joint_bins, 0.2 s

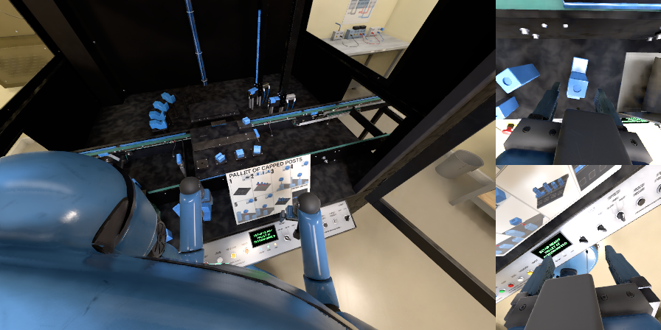R joints -25 0 115 -1 -110 10, 406 -67 135, 8 3 -100, 26 -97 0, 94. L joints 29 -14 125 0 -100 -1, 338 358 117, 15 8 -99, 47 -88 0, 64. Torso joints 709. Base. Head 22 53. Camera 99 27 876, 56 22 -80, 37 -93 0

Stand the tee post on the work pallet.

128 128 128 128 128 128 255 129 127 113 128 144 126 173 128 128 128 128 128 128
